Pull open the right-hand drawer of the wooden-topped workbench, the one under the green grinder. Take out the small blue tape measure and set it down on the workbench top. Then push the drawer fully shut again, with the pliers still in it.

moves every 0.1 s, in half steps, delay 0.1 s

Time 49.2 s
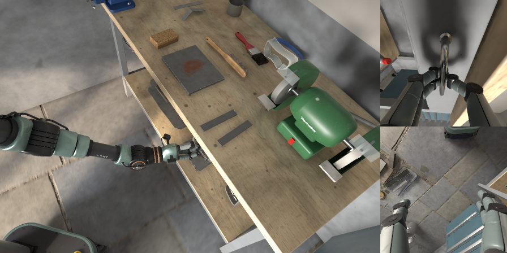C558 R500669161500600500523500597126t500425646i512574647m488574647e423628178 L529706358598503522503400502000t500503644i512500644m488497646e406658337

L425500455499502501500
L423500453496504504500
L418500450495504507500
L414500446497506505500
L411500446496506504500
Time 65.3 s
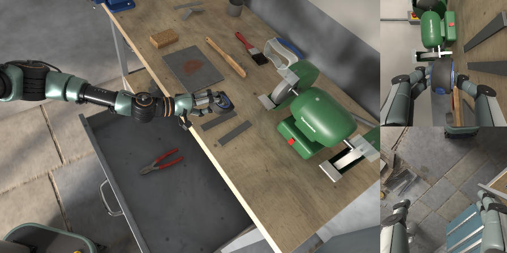C558 R499668161500600500523500597126t500425646i512574647m488574647e423627178 L537655373597513522486599506026t500522645i512477646m488479646e402636370

L500494508489486497500
L501494513480478496500
L502492514476474497500
L501494516473472497500
L502494514473472497500
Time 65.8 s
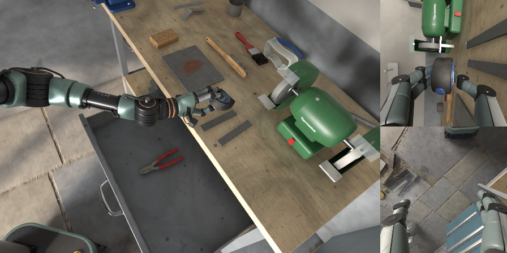C558 R499668161500600500523500597126t500425646i512574647m488574647e423627178 L538655377592515536488599488026t500522645i512477646m488479646e404639366

L501494513473472497500
L501494513473472497500
L501494513472472498500
L501494513472472498500
L499494511472472498500
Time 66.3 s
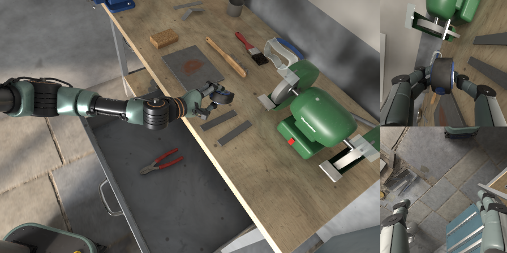C558 R499668161500600500523500597126t500425646i512574647m488574647e423627178 L539655381581525553497592461026t500522645i512477646m488479646e411642360

L498494510470472500500
L497494508472472501500
L498496507472472501500
L498496507472472501500
L495496507472472501500
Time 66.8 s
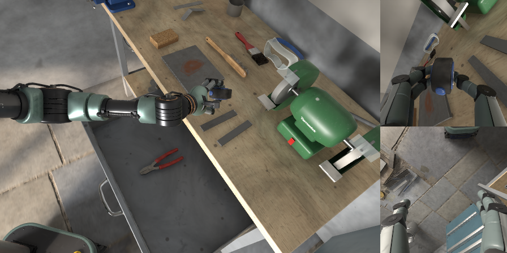C558 R499668161500600500523500597126t500425646i512574647m488574647e423627178 L539656385566541563509579439026t500522645i512477646m488479646e420642354

L493496507472472501500
L493494507472472501500
L491496505472472501500
L490496504473474503500
L487498504473472503500
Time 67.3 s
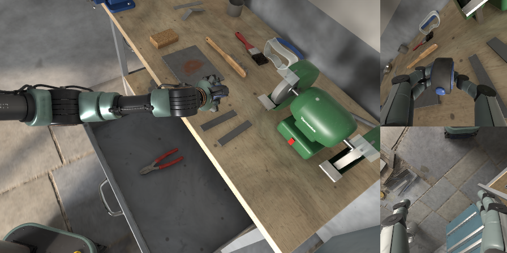C558 R499668161500600500523500597126t500425646i512574647m488574647e423627178 L537657387549559564526561425026t500522645i512477646m488479646e429638350

L486498505473472503500
L484498503473472503500
L484498503473472503500
L483500502474470504500
L480500502474470504500
